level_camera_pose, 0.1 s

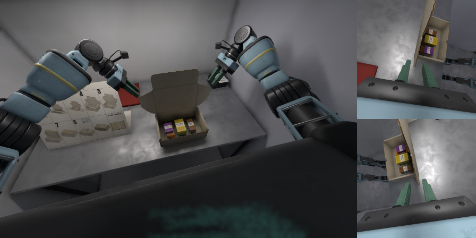R 176 360 531, -50 84 -19, -24 8 97, 30. L -197 359 440, 53 85 6, 24 -8 -97, 30. Base. Head -14 52. Camera 601, 0 79 62, 100 0 0
R544590383450584481476508597030 L451590360553585506524492403030 B500500500 E500500

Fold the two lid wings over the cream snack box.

R539599381451584479476510597030 L456599361553584504524490403030
